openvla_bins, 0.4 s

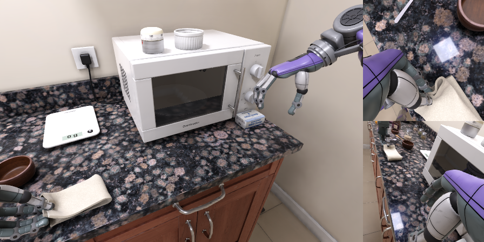R 241 -37 477, -15 93 35, -96 -21 16, 59, tips 15 9 124, 21 84 125, 4 84 126, -13 84 122. L -287 185 389, 56 40 72, 66 -75 -9, 0, tips 16 -37 126, 22 -52 126, 4 -51 126, -13 -47 122. Camera 410, 0 -83 -56

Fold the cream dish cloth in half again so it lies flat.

128 128 128 128 128 128 158 128 128 128 128 128 128 128 128 128 128 128 128 129 132 132 128 128 128 0 128 128 128 128 128 128 128 128 128 128 128 128
